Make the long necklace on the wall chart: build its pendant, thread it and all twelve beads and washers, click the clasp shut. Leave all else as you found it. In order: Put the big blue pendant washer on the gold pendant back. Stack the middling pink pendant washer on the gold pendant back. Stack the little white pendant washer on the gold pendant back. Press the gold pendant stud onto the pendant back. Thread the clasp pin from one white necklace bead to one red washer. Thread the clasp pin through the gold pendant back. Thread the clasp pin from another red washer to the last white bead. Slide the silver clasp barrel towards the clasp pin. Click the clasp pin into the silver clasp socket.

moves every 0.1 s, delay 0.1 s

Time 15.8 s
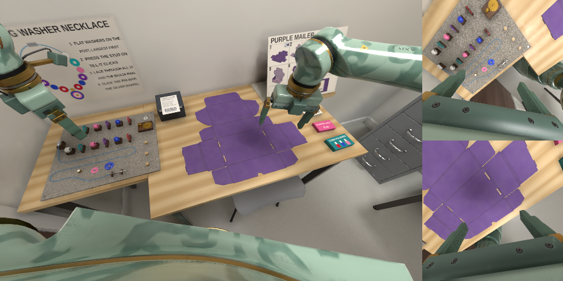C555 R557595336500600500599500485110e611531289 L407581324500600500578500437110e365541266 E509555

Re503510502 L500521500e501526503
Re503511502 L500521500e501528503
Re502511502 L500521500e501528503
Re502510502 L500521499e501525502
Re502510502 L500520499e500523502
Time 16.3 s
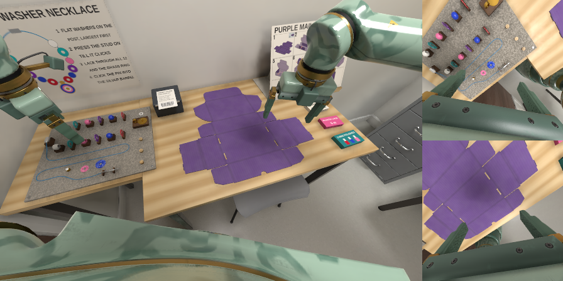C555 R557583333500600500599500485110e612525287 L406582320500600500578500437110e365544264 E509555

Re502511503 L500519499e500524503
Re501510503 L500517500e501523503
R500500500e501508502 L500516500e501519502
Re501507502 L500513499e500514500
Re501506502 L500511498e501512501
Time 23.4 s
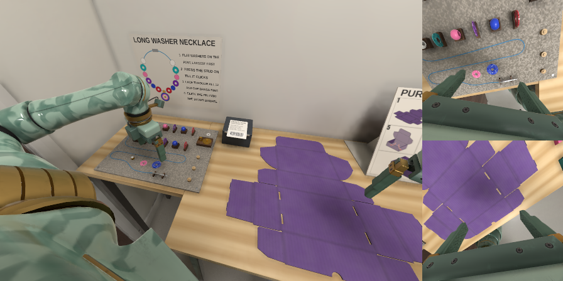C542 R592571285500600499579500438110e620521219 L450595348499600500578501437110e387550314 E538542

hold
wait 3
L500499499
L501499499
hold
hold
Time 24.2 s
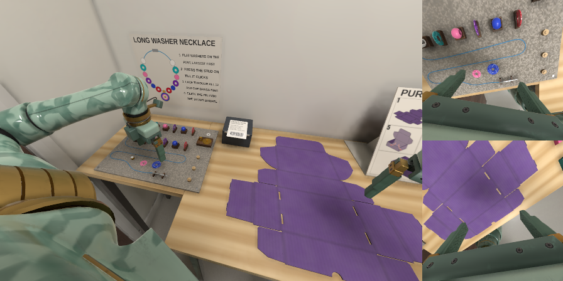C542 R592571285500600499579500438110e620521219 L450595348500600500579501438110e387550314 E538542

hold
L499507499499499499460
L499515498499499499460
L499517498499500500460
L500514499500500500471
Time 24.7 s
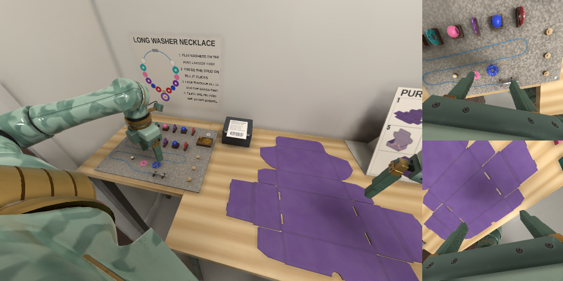C542 R592571285500600499579500438110e620521219 L450600347500600499579499439067e387551313 E538542

L500508499
L500503499
hold
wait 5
L499499500
hold
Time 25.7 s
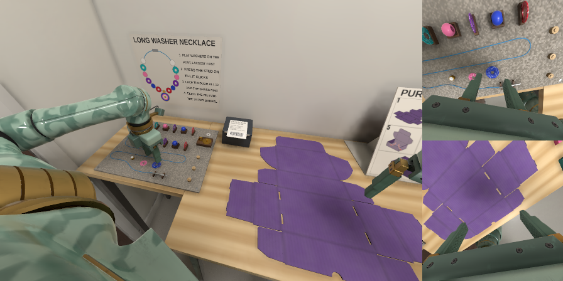C542 R592571285500600499579500438110e620521219 L450602347500600499579499439045e387552312 E538542

hold
hold
L500510500
L500521500
L500525500
L500522500
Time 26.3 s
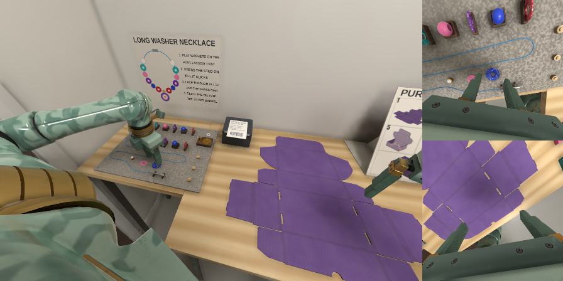C542 R592571285500600499579500438110e620521219 L450608347500600499579499439045e387553312 E538542

L500513500
hold
hold
hold
L500501500500500500483
hold
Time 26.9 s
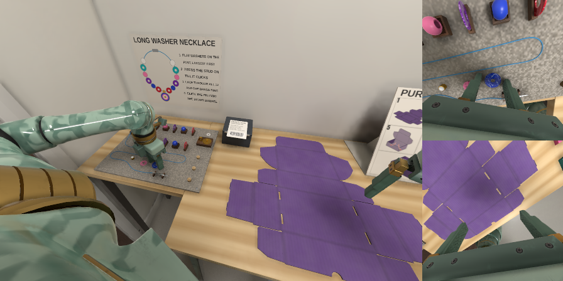C542 R592571285500600499579500438110e620521219 L450612347500600499579500439046e387553312 E538542

L500500500
hold
hold
L500499500500500500510
hold
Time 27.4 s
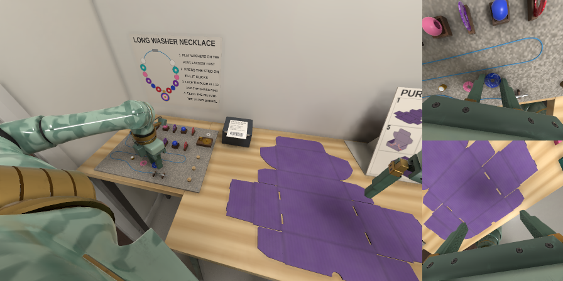C542 R592571285500600499579500438110e620521219 L450612348500600499579500439034e387553312 E538542

L500500500500500500494
hold
hold
hold
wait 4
L500487499
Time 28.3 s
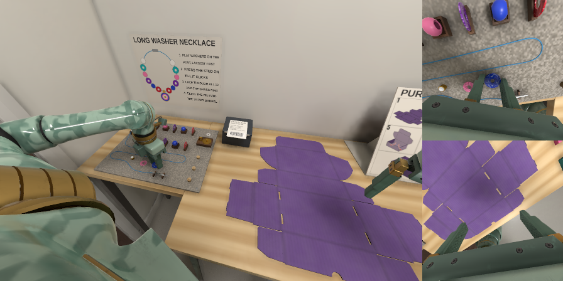C542 R592571285500600499579500438110e620521219 L450612348500600499579500439033e387553313 E538542

L502474501
L511471506500503500500
L521475513500506500500
L531485521500511500500
L539495525500515500500
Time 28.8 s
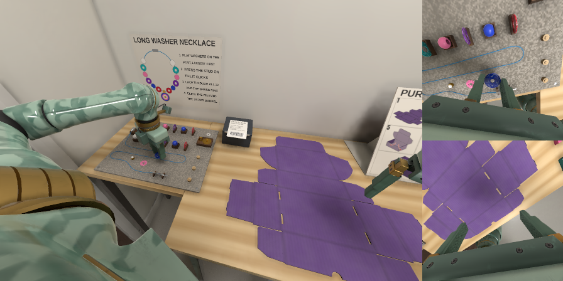C542 R592571285500600499579500438110e620521219 L456601352500600499575500434033e390548318 E538542

L544499527500517500500
L546500529501517499500e546463536
L547500530501517499500e550472531
L547500529500517499500e552477526
L547500529500517499500e553481521
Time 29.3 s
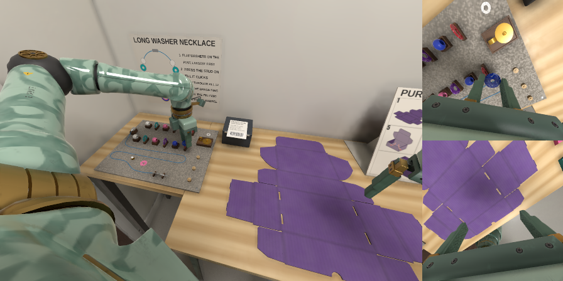C542 R592572285500600499579500438110e620521219 L482601368498600499549500413033e419525341 E538542

L544501527501515499500e552485516
L531504520501511499500e539492510
L518506512501507499500
L507505505
hold
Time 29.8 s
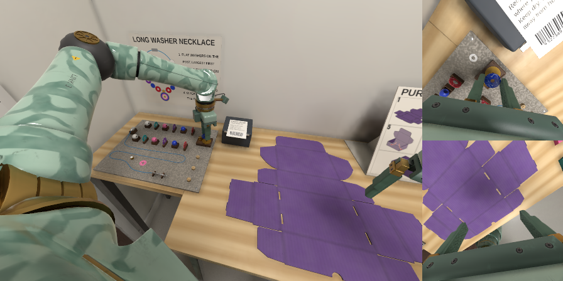C542 R592571285500600499579500438110e620521219 L496602377499600499533500406033e436520346 E538542

hold
hold
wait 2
L498499500
hold
hold
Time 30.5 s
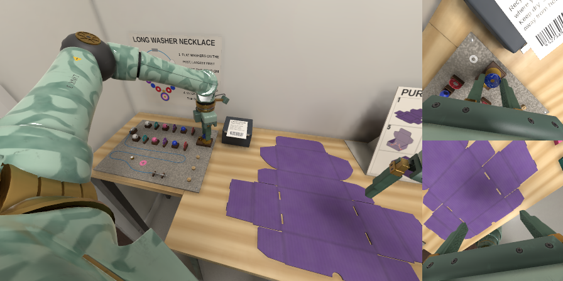C542 R592571285500600499579500438110e620521219 L496602377499600500533500406033e437521346 E538542

L500500499
hold
L500501499
L501505499
L502511499
L501514500e505501501
L500513500e505498500
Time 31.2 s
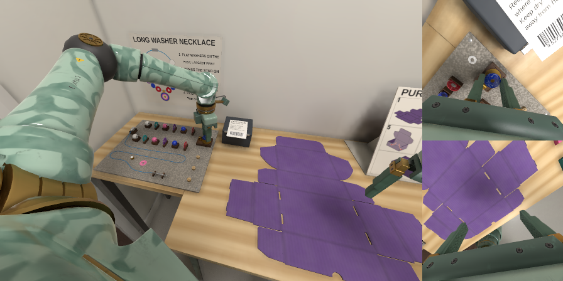C542 R592571285500600499579500438110e620521219 L496606377499600500533500406033e438522347 E538542

L500507499
L500502499
L500500500500500499500
hold
hold
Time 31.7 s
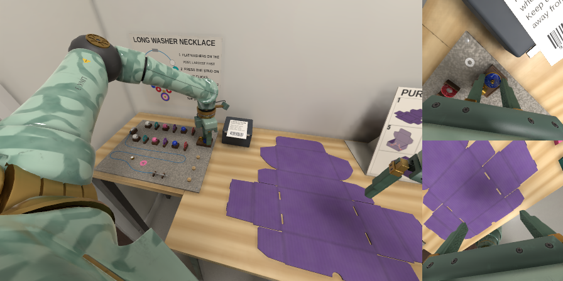C542 R592571285500600499579500438110e620521219 L496609377500600500533500406033e439522347 E538542

L500500499500500500510
L500500499500500500509
hold
hold
L499498500
L500491500
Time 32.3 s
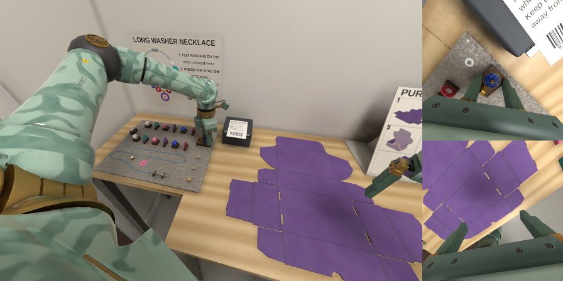C542 R592571285500600499579500438110e620521219 L496609377500600500533500406042e439522347 E538542

L500482500
L500479499
L500480499
L500488500
hold
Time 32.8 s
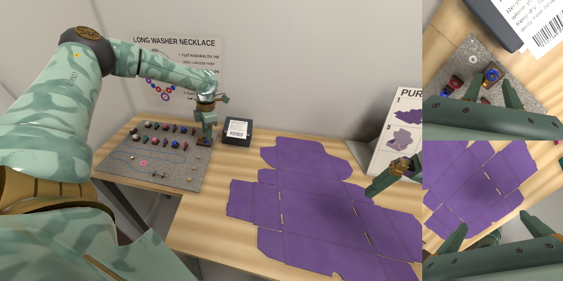C542 R592571285500600499579500438110e620521219 L496601377500600500533500406042e438518346 E538542

hold
hold
hold
Le505493499
L500500499e508486497
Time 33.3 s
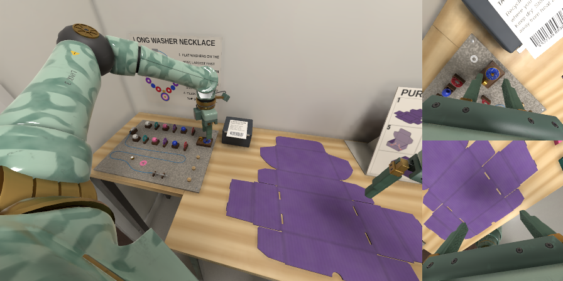C542 R592571285500600499579500438110e620521219 L496600377500600500533500406042e438517345 E538542

L500499499e510483496
Le513483496
hold
hold
hold
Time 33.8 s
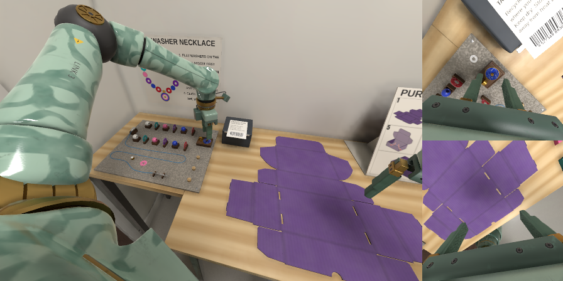C542 R592572285500600499579500438110e620521219 L496600377500600500533500406042e443511344 E538542

L488499494500499500495
L475499488500497500500
L462499484500496500500
L455500480500495500500
L453500478500495501500
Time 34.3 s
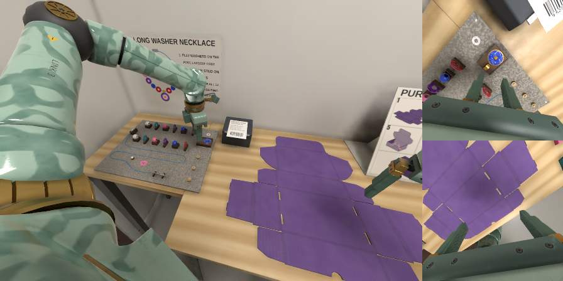C542 R592572285500600499579500438110e620521219 L482600371500600500538500408037e427510340 E538542

L452500478500495501500
L451500478500495501500
L451500477500495501500e453509471
L452500477499495501500e465494468
L452500477499495501500e475481466
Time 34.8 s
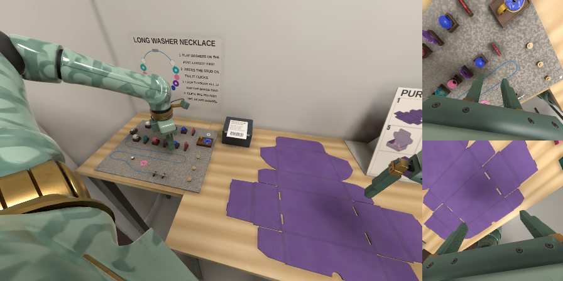C542 R592572285500600499579500438110e620521219 L460601360501600500545500411037e405514329 E538542

L452500477499495501500e483474465
L454500479499495501500
L464503484500496501500
L476505490500497501500
L488503495
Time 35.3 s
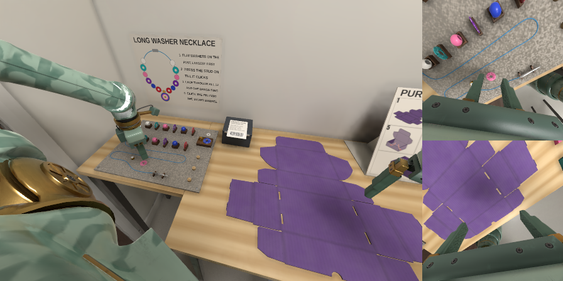C542 R592571285500600499579500438110e620521219 L438602350501600500553499415037e395503311 E538542

hold
hold
hold
L500510499
L500521499
L499524499
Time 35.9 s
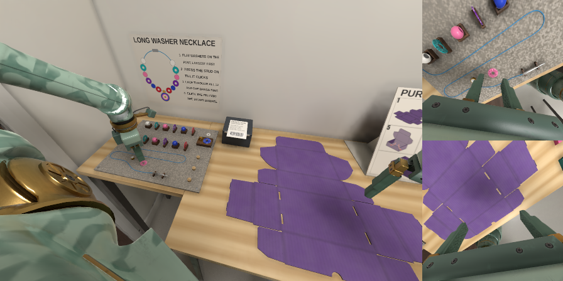C542 R592571285500600500579500438110e620521219 L437605349500600500553499415037e395505313 E538542

L499520499
L500512499
L500505500
hold
hold
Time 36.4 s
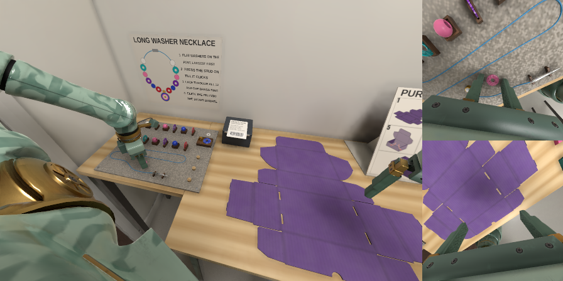C542 R592571285500600499579500438110e620521219 L437612349500600499553499415037e395509315 E538542

L500500500500500500484
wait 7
L500501500
hold
hold
L500489500
L503477501
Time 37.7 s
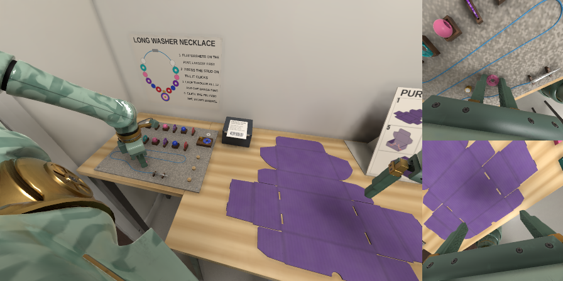C542 R592571285500600499579500438110e620521219 L437612349500600499553499415025e395509315 E538542

L514470505500501500500
L526473511500503501500
L537484518500504500500
L543495521500505500500
L544500521500505500500
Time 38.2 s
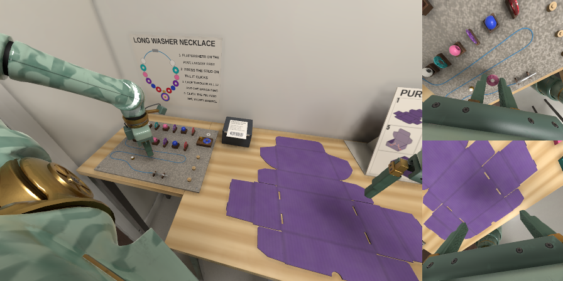C542 R592571285500600499579500438110e620521219 L449600355499600500549500413025e399510321 E538542

L542500520500504499500
L542500520500504499500
L545500521501505499500
L548500521501506499500
L548500522501505499500
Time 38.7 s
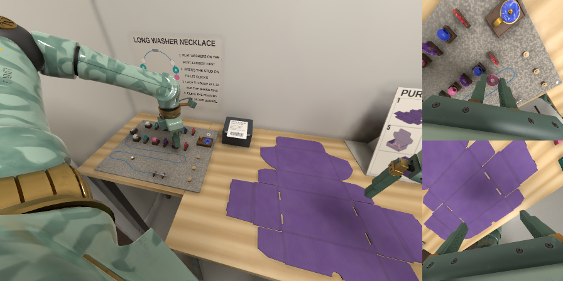C542 R592571285500600499579500438110e620521219 L472601366498600499542500409025e420511337 E538542

L547500521501505499500
L546501521501505499500
L537503517500504499500
L525506511500503499500
L512506506
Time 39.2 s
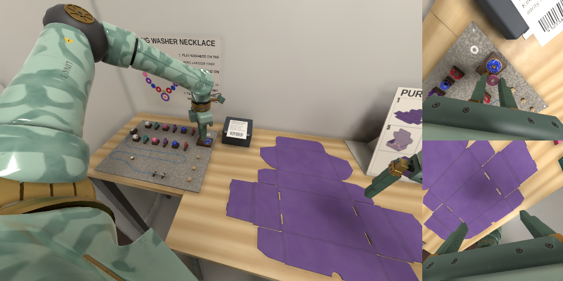C542 R592572285500600499579500438110e620521219 L494602376499600499534499406025e442512344 E538542

hold
hold
hold
L500499500
hold
L500498500
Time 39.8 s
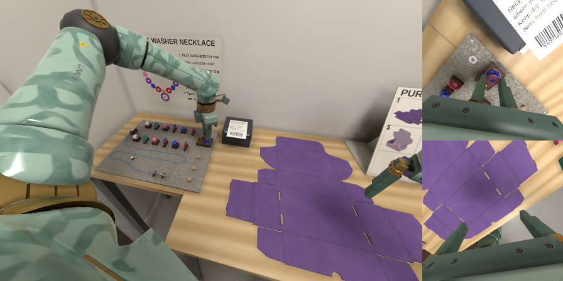C542 R592571285500600499579500438110e620521219 L496603378499600499533500406025e443512344 E538542

hold
hold
hold
L499505499
L498511498
L499514499
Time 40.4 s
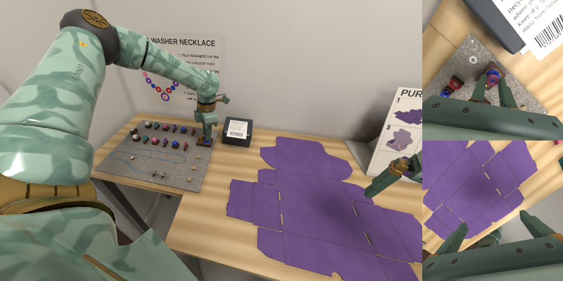C542 R592571285500600499579500438110e620521219 L496603378499600500533500406025e444512345 E538542

L499512499
L500507500501500499500
hold
hold
hold
